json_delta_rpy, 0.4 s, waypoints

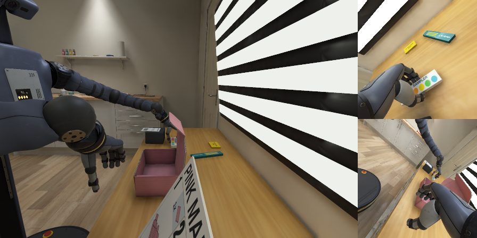R 463 -215 141, -1 16 -99, -6 99 16, 69, tips 15 5 124, 21 88 125, 4 88 125, -12 89 121, -28 91 109. L 637 358 24, 0 0 -100, -100 -3 0, 32, tips 16 -23 124, 21 -70 126, 4 -71 125, -13 -70 122, -27 -67 109. Base. Camera 653 -605 376, 1 98 -22, 100 -1 2

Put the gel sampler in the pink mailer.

{"right": {"position": {"x": -0.3, "y": 0.0, "z": 0.2}, "thumb": {"thumb_x": -0.1, "thumb_y": 0.5, "thumb_z": 0.8}, "middle": {"middle_x": 0.1, "middle_y": -0.4, "middle_z": -0.4}, "ring": {"ring_x": 0.0, "ring_y": 0.1, "ring_z": 0.0}, "little": {"little_x": -0.1, "little_y": 0.0, "little_z": 0.2}}, "left": {"position": {"x": 0.1, "y": -1.9, "z": 27.4}, "grip": 0.19, "thumb": {"thumb_x": -0.8, "thumb_y": -5.3, "thumb_z": -1.1}, "index": {"index_x": 0.0, "index_y": 3.1, "index_z": -0.7}, "middle": {"middle_x": 0.1, "middle_y": 0.6, "middle_z": -0.6}, "ring": {"ring_x": 1.0, "ring_y": 0.2, "ring_z": -0.2}, "little": {"little_x": 0.0, "little_y": 0.2, "little_z": 0.0}}}
